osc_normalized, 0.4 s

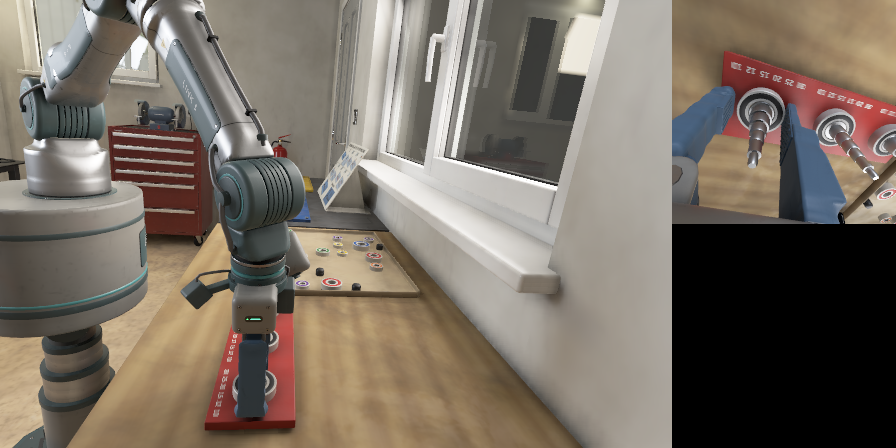R 261 -592 827, 4 9 -100, 39 92 10, 59. Base. Camera 116 -991 1156, 51 81 -27, 86 -51 9

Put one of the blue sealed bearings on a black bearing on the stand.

[0.008, 0.004, 0.341, 0.000, 0.000, 0.000, -0.31, 0.000, 0.000, 0.000]
